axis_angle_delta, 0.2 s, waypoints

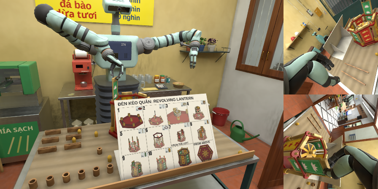R 418 -111 306, 40 -23 -89, 52 85 2, 7, tips 12 26 104, 17 46 105, 4 45 105. L 410 367 350, 0 0 -100, -87 50 0, 29, tips 12 -19 104, 17 -60 106, 3 -60 105. Base. Camera 1237 -321 510, -87 38 -33, 39 92 3

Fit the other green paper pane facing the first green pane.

right position: 0.0 -0.1 -0.6; gripper: 0.0; thumb: 0.0 1.1 -0.3; index: 0.0 -0.6 -0.2; middle: 0.0 -0.6 -0.3
left position: 0.0 0.0 0.0; rotation: 0.49 0.87 -0.02 0.1; gripper: 2.9; thumb: 0.0 0.0 0.0; index: 0.0 0.0 0.0; middle: 0.0 0.1 0.0
base: 0.0 0.0 0.0
